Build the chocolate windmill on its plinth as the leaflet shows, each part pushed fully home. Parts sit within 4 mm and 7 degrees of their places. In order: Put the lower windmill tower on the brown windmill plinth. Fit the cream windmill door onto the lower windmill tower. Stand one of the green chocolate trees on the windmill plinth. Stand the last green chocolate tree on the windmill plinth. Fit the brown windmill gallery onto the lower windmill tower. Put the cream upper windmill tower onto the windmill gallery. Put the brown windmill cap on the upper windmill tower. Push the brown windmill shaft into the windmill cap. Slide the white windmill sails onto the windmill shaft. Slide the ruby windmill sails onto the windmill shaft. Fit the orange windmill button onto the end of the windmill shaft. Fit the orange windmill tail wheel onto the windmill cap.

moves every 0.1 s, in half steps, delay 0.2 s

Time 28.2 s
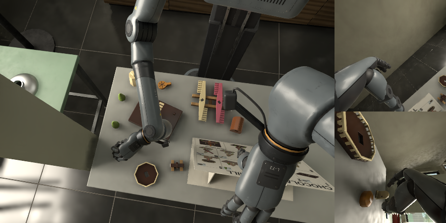C572 R444731285433570524447477419027t517516624i526576625m506544575r487540566e475657373 L531616252500600500526500597096t517513622i529394623m506393625r482393621e625572297

hold
hold
hold
Rt500503500i500496500
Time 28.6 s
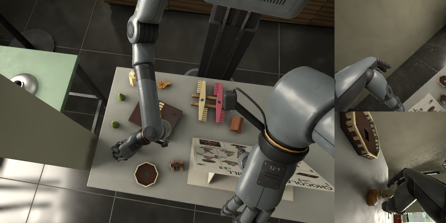C572 R444733286433570524447476419027t517516624i526576625m506544575r487540566e475657373 L531616252500600500526500597096t517513622i529394623m506393625r482393621e625572297

Rt500505500i499494500
Rt500505500i499494500
Rt500505500i499494500
Rt500505500i499494500
Rt500505500i499493500
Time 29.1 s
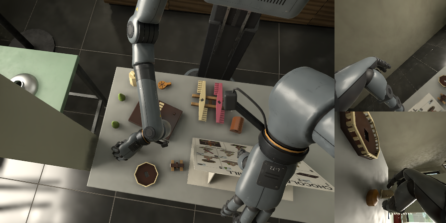C572 R444733286433570524447476419020t517521624i526570625m506544575r487540566e475657373 L531616252500600500526500597096t517513622i529394623m506393625r482393621e625572297

Rt500505500i499493500
Rt500505500i499493500
Rt500505500i499493500
Rt501505498i500493497m500500499
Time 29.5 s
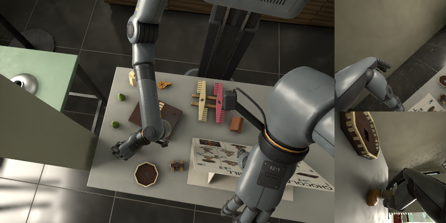C572 R444733286433570524447476419010t517527624i525562626m506544575r487540566e475657373 L531616252500600500526500597096t517513622i529394623m506393625r482393621e625572297

Rt501511497i499488495m500500497r500500498
Rt502517495i499484493r500500497
Ri499485494m500500497
Rt504517495i499484494m500500497r500500497
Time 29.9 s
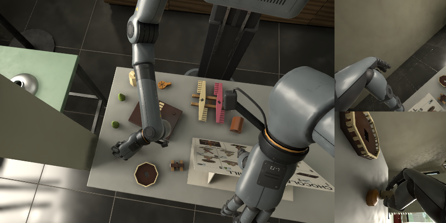C572 R444733286433570524447476419008t515527624i525559625m506544573r487540565e475657373 L531616252500600500526500597096t517513622i529394623m506393625r482393621e625572297

Rm500500497r500500497
Rm500500497
Rt504516496m500500497r500500497
R500496500
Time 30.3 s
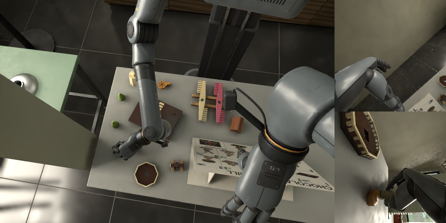C572 R444733286433570524447476419008t515528623i525560625m506544569r487540561e475657373 L531616252500600500526500597096t517513622i529394623m506393625r482393621e625572297

R501484503m500500497r500501497
R504468508498498499500
R516456523495490497500m500500497
R526452540492482494500m500501498r500501499e452496581
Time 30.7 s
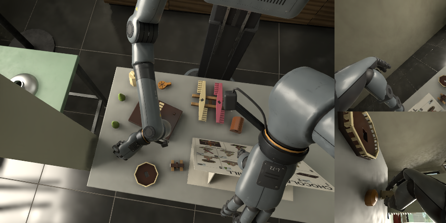C572 R444729286433571523447476418008t516528623i525560625m506544565r487541558e473657376 L531616251500600500526500597096t517513622i529394623m506393625r482393621e625572297

R537454563490470493500
R542458581489458495500
R539462596488448497500
R533464605488438499500
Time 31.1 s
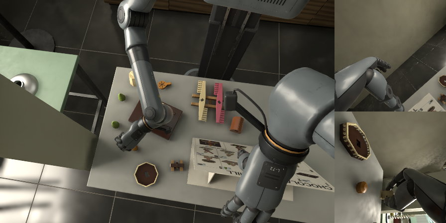C572 R450720296434574506461473412008t516528623i525560625m506545563r487542557e461654398 L531616252500600500526500597096t517513622i529394623m506393625r482393621e625572297

R525466609488432504500
R521470611489428505500
R529476604494428506500
R542484591500430507500
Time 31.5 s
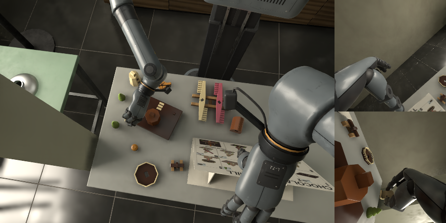C572 R457712317439573469505464407008t516528623i525560625m506545563r487542557e446631425 L530616252500600500526500597096t517513622i529394623m506393625r482393621e625572297

R558500571504436508500
R570516547508444510500
R578534521509454511500
R577550504508462510500
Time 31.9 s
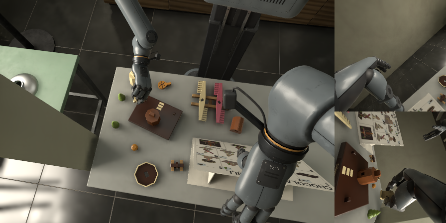C572 R468710334458571443551467421008t516528623i525560625m506545563r487542557e442616432 L531616252500600500526500597096t517513622i529394623m506393625r482393621e625572297

R564554490506470509500
R546552483504478508500
R525544481502486504500
R510534482502492501500
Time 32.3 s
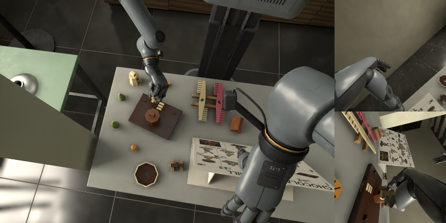C572 R484720334468571437573476436008t516528623i525560625m506545563r487542557e445626429 L531616252500600500526500597096t517513622i529394623m506393625r482393621e625572297

R499520487t505516496r500501499
R497512491
R498506496
hold
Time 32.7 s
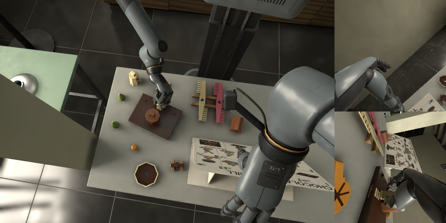C572 R486727331470570436576477439008t516528623i525560625m506545563r486542556e447631427 L531616252500600500526500597096t517513622i529394623m506393625r482393621e625572297

hold
R497502498498496499500
R497504498494494498500
R497506498492494497500
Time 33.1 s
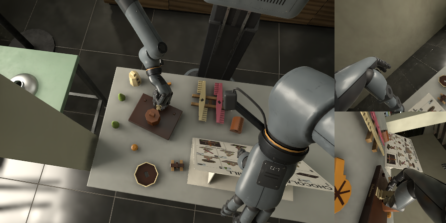C572 R486727330471570435577476440008t517528624i525560625m506545563r486543556e447631426 L531616252500600500526500597096t517513622i529394623m506393625r482393621e625572297

R498504499494496498500
R498502499
hold
hold
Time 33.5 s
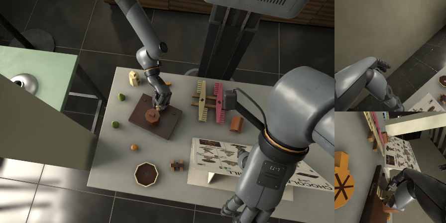C572 R485728330474568432578473444008t516528623i525560625m506545563r486543556e447632426 L531616252500600500526500597096t517513622i529394623m506393625r482393621e625572297

hold
R499500497
R497500493501500503500
R497500491
R497500491
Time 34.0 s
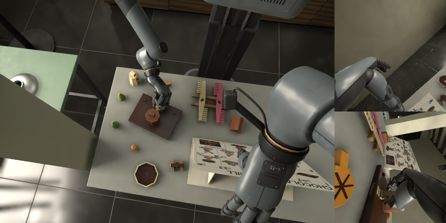C572 R485728329473568432578474444008t516528623i525560625m506545563r486543556e447632426 L531616252500600500526500597096t517513622i529394623m506393625r482393621e625572297

R495500489
R495500489
R494500491
R496500492
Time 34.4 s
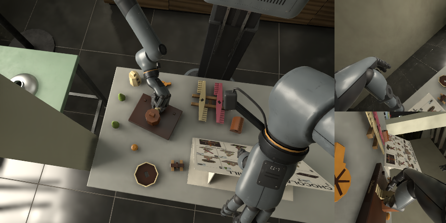C572 R484728327473568432579475444008t516528623i525560625m506545563r486543556e447633425 L531616252500600500526500597096t517513622i529394623m506393625r482393621e625572297

hold
R499500497
hold
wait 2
Rt502508498i499491497
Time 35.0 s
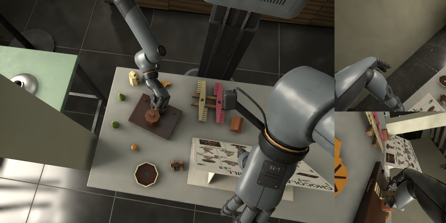C572 R484728326473568432579474444008t517528623i525560625m506545563r486543556e447633424 L531616252500600500526500597096t517513622i529394623m506393625r482393621e625572297

Rt500501500i500499500
Rt500499500i500501500
Rt500499500i500502500
Rt500498500i500502500
Rt500497500i500502500
Rt501492500i501510500m500499504r500499504
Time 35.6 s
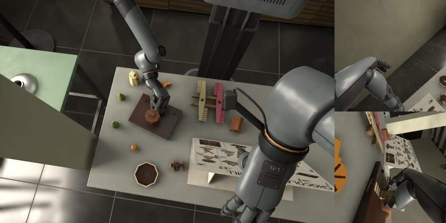C572 R484728326473568432579474444012t516526624i525562625m506545563r486543556e447633424 L531616252500600500526500597096t517513622i529394623m506393625r482393621e625572297

Rt501493500m500498507r500497506
Rt501497500m500498507r500497507
Rt500501500m500500506r500499506
Rm500500505r500500504
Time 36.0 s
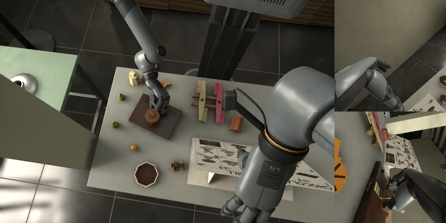C572 R484728326473568432579474444022t517519624i526572626m506543570r487540562e447633424 L531616252500600500526500597096t517513622i529394623m506393625r482393621e625572297

Rr500501503
R503496507m500500502
R505488513r500500501
R510480521
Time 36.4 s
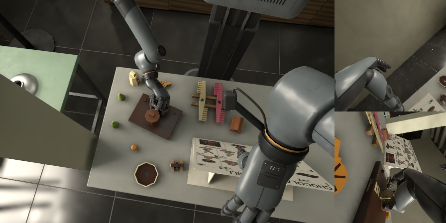C572 R484728326473568432579474444021t517521624i526572626m506543574r487540566e447633425 L531616252500600500526500597096t517513622i529394623m506393625r482393621e625572297

R513474528
R511472527
R510478521
R507486514
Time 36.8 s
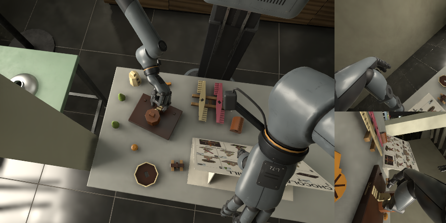C572 R486723331473568432578474444021t517521624i526572626m506543575r487540567e446628428 L531616252500600500526500597096t517513622i529394623m506393625r482393621e625572297

R502492508
R501496503
hold
hold
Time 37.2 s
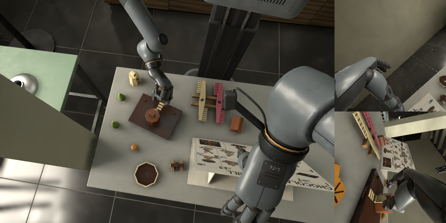C572 R487721334473568432579474444021t517521624i526572626m506543575r487540567e445626430 L531616252500600500526500597096t517513622i529394623m506393625r482393621e625572297

hold
Rt500496501i500505501m500500504
Rt500486501i501515501m500502520
Rt500477501i503526500m500523541
Rt500473498i503526497m500555543
Rt500480497i502516497m500553527
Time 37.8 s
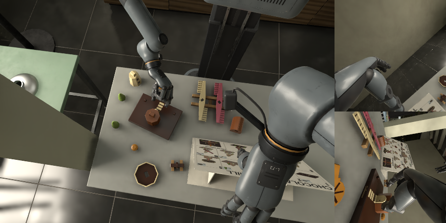C572 R487721334473568432579474444056t517502625i528594627m506554609r487540567e445626430 L531616252500600500526500597096t517513622i529394623m506393625r482393621e625572297

Rt500489497i501508498m500538508
Rm500518499
Rm500509499
R496498502503500499500t500502501i499494501m500498499 L499502504503498499500
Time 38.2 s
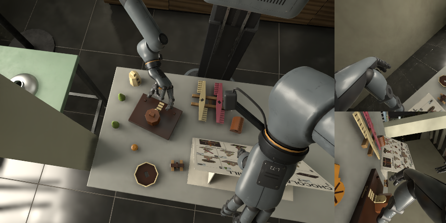C572 R487721334473568432579474444096t517488622i529605624m506603625r487540567e445626430 L531616252500600500526500597096t517513622i529394623m506393625r482393621e625572297

R476488508510490500500t500508502i499488502m500490500 L500512522514488500500
R452478514520480499500t500511502i499485501m500488500 L500524543529476500500
R432470515529476496500t500513501i499488500m500488500 L497534561542466499500
R420468511533478494500i499490499m500488500 L497540573550458500500
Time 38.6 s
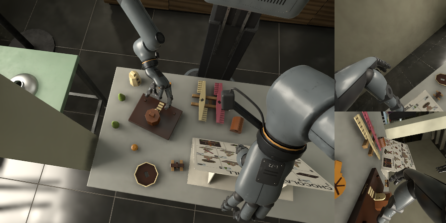C572 R482718336478573435582478448086t517493623i528594625m506597625r487540567e441618428 L531618257499599511517490598096t517513622i529394623m506393625r482393621e623573296

R416474496537494489500i499490500m500488500 L498544578555454501500
R415480479537512484500t500505499i500495500m500495500 L501550585560452500500
R420492458535532480500t500509499i500496500m500495500 L504554590563452499500
R424500441532550478500t500499500i500499500m500499500 L503554592560452500500
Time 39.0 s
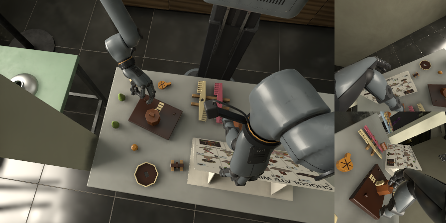C572 R462713335488591460582486444061t517505624i527582625m506584625r487540567e433600416 L529629278486584552481446582096t517513622i529394623m506393625r482393621e619580294

R433506438528554480500t500503500i500496500m500495500r500500499 L502548586556454499500
R441506441527552482500t500503500i500499500m500498500r500500501 L502544579550458500500
R440508445524552482500t500504500r500500501 L502544579550460500500
R437516447523552484500t500504500e519582503 L504548587556456499500
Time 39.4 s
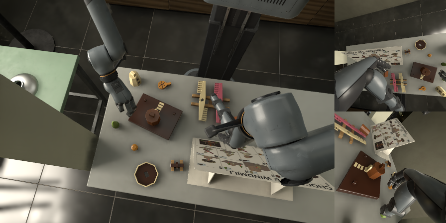C572 R450714323490598482557490418055t517509624i526579625m506580625r487540566e433606413 L529637294467562571461422550096t517513622i529394623m506393625r482393621e623592294

R443522452522546486500t500503500i500499500m500498500r500500499 L503550589560452500500
R460526463517534490500t500501500i500501500m500501500r500500499 L504550580563452497500
R475526476509520494500t500502500m500501500 L505548564564456490500
R490522490504510498500t500501500i500501500m500501500 L504544544566460484500e524562526
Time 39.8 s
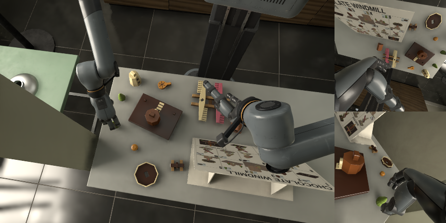C572 R438720313499600501524501403051t517512624i527580625m506580625r487540566e437620410 L528648314439525575452413490096t517513622i529394623m506393625r482393621e631608298

R498514499 L503540528567466480500
R502508501 L502536516566470477500
L502534508567470475500
R500500500 L502530504566470474500
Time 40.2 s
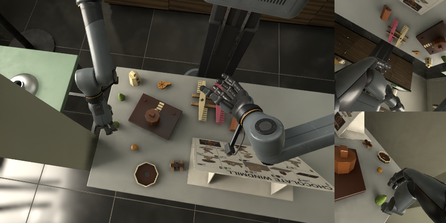C572 R437722312500600502521502402051t517513624i527580625m506580625r487540566e438623408 L528655319424503565449435443096t517513622i529394623m506393625r482393621e634621303

L502530504567472475500
L502530504567470475500
L503530507566470474500
L504532505567472475500
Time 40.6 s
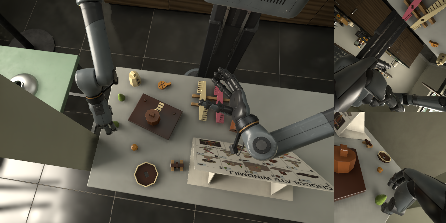C572 R437722312499600502522502402051t517513624i527580625m506580625r487540566e438623408 L528662319409490541460490409096t517513622i529394623m506393625r482393621e636633311

L506534499569474477500
L510540490569474477500e517536543
L512546479569474479500e515532542
L516550470570476482500
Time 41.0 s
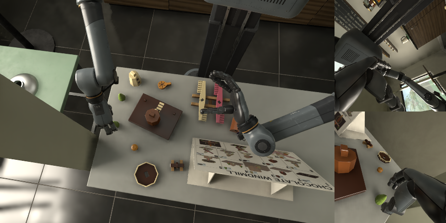C572 R437722312499600502522502402051t517513624i527580625m506580625r487540566e438623408 L529669318402492520478538410096t517513622i529394623m506393625r482393621e640642320

L518554466571476481500
L519554465571476481500
L520554463571476481500
L519554462572476483500
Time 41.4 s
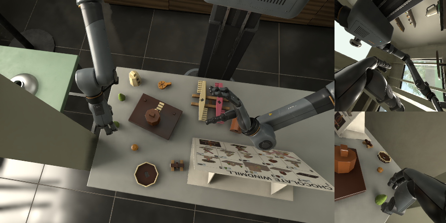C572 R437722312499600502522502402051t517513624i527580625m506580625r487540566e438623408 L533681311400501500501581442096t517513622i529394623m506393625r482393621e642649330

L518554459572476483500
L517552461571476481500
L517550464568478481500e523502530
L516544465560480483500e521498522
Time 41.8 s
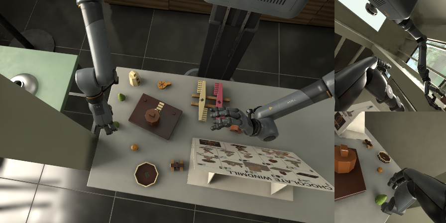C572 R437722312499600502522502402051t517513624i527580625m506580625r487540566e438623408 L538695301403521487521598501096t517513622i529394623m506393625r482393621e645652338

L513534470548482486500e518498520
L509522480533488491500
L506512487521492495500
L502504494509496497500
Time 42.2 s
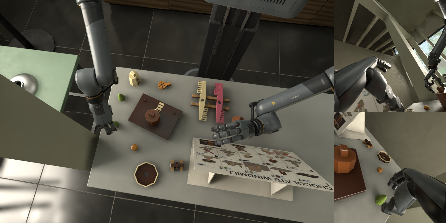C572 R437722312499600502522502402051t517513624i527580625m506580625r487540566e438623408 L540702295407533486526590535096t517513622i529394623m506393625r482393621e648652342

L501502498
L500500500498500499500
hold
R500506500500502500500
